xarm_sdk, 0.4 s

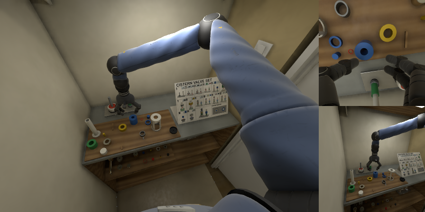R 738 79 922, 8 2 -100, 14 99 3, 63, tips 0 -43 170, 15 43 172, -15 43 172. Camera 138 -20 1541, 70 -14 -70, -19 -98 0
arm.set_servo_cartesian([737.8, 78.9, 921.8, 178.4, 4.1, 171.9])
arm.set_gripper_position(353)
arm.move_thumb(0.0, -43.2, 169.7)
arm.move_index(15.2, 42.6, 171.5)
arm.move_middle(-15.2, 42.6, 172.1)

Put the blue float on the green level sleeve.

arm.set_servo_cartesian([717.5, 58.4, 916.1, 180.3, 3.9, 166.8])
arm.set_gripper_position(357)
arm.move_thumb(0.0, -44.5, 170.5)
arm.move_index(15.2, 42.0, 172.2)
arm.move_middle(-15.2, 42.5, 172.2)
